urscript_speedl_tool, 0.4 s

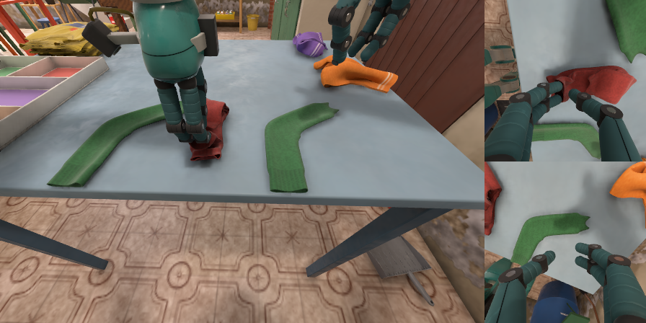R 161 82 290, 0 100 0, 87 0 50, 30, tips 0 -24 145, 12 23 147, -12 23 146. L -66 163 214, 1 100 8, 4 -8 100, 9, tips 0 14 146, 12 -13 147, -12 -13 146. Base. Head 0 49. Camera 215, 0 75 66, 100 0 0

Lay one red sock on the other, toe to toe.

speedl(in_tool([0.000, 0.000, 0.000, 0.00, 0.00, 0.00]), a=5) # right
rq_move(195) # right
set_thumb([0.000, 0.000, 0.000]) # right
set_index([0.000, 0.000, 0.000]) # right
set_middle([0.000, 0.000, 0.000]) # right
speedl(in_tool([0.000, 0.048, 0.008, 0.16, 0.00, 0.00]), a=5) # left
rq_move(238) # left
set_thumb([0.000, 0.000, 0.000]) # left
set_index([0.000, 0.000, 0.000]) # left
set_middle([0.000, 0.003, 0.000]) # left
set_base([0.000, 0.000, 0.000])
set_head([0.00, 0.00])
